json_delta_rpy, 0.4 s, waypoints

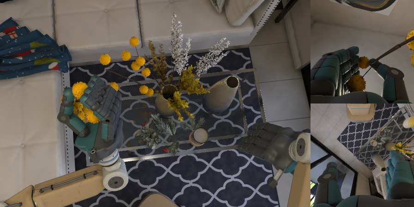R 619 44 1238, 0 -1 -100, 1 100 -1, 156, tips 0 -96 181, 43 93 184, 14 93 184, -14 93 184, -43 93 184. L 377 555 1527, 42 59 69, -67 72 -20, 28, tips 0 34 180, 43 -20 183, 14 -20 183, -14 -20 183, -43 -20 183. Camera 346 318 2223, 17 13 -98, 62 -78 0

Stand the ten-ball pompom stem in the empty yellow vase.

{"right": {"position": {"x": -2.4, "y": -0.2, "z": 0.9}, "rotation": {"roll": 0.0, "pitch": -0.1, "yaw": -0.1}, "index": {"index_x": 0.0, "index_y": -0.1, "index_z": 0.0}, "middle": {"middle_x": 0.0, "middle_y": -0.1, "middle_z": 0.0}, "ring": {"ring_x": 0.0, "ring_y": -0.1, "ring_z": 0.0}, "little": {"little_x": 0.0, "little_y": -0.1, "little_z": 0.0}}, "left": {"position": {"x": -21.1, "y": -0.5, "z": -64.8}, "rotation": {"roll": 3.3, "pitch": 0.6, "yaw": 1.9}, "grip": 0.08, "thumb": {"thumb_x": 0.0, "thumb_y": -24.9, "thumb_z": -7.9}, "index": {"index_x": 0.0, "index_y": 11.1, "index_z": -4.0}, "middle": {"middle_x": 0.0, "middle_y": 12.0, "middle_z": -4.0}, "ring": {"ring_x": 0.0, "ring_y": 13.1, "ring_z": -5.0}, "little": {"little_x": 0.0, "little_y": 11.1, "little_z": -4.0}}}
